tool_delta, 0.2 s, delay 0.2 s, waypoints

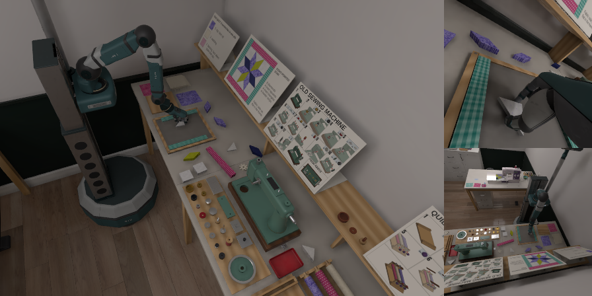R -166 1222 1264, 1 99 12, 100 0 -9, 18, tips 15 24 124, 15 70 125, 7 43 69. Base. Camera 1247, 5 75 66, 100 -7 0

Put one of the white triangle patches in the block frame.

R501498501497513517485t500503499i500496499m500500500 B500500500
